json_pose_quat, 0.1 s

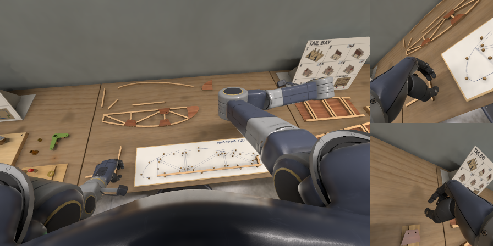R 467 -522 153, 0 0 -100, 91 -42 0, 6, tips 15 32 124, 16 62 126, 6 44 75, -10 40 66, -21 39 60. L 203 271 84, 0 0 -100, -100 -3 0, 21, tips 15 -29 124, 23 -65 125, 7 -65 125, -10 -40 66, -21 -39 60. Base. Head -6 63. Camera 95 -7 716, 45 -4 -89, -10 -100 0
{"right": {"position": [0.467, -0.522, 0.153], "rotation": [0.000, -0.844, -0.537, 0.000], "gripper": 0.006, "thumb": [0.015, 0.032, 0.124], "index": [0.016, 0.062, 0.126], "middle": [0.006, 0.044, 0.075], "ring": [-0.010, 0.040, 0.066], "little": [-0.021, 0.039, 0.060]}, "left": {"position": [0.203, 0.271, 0.084], "rotation": [0.001, -0.716, 0.698, -0.001], "gripper": 0.021, "thumb": [0.015, -0.029, 0.124], "index": [0.023, -0.065, 0.125], "middle": [0.007, -0.065, 0.125], "ring": [-0.010, -0.040, 0.066], "little": [-0.021, -0.039, 0.060]}, "base": [0.000, 0.000, 0.000], "head": [-0.099, 1.099]}

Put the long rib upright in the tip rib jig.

{"right": {"index": [0.015, 0.062, 0.126], "ring": [-0.010, 0.040, 0.065], "little": [-0.021, 0.039, 0.059]}, "left": {"position": [0.205, 0.317, 0.081], "rotation": [0.002, -0.716, 0.698, -0.001], "ring": [-0.010, -0.040, 0.065]}}
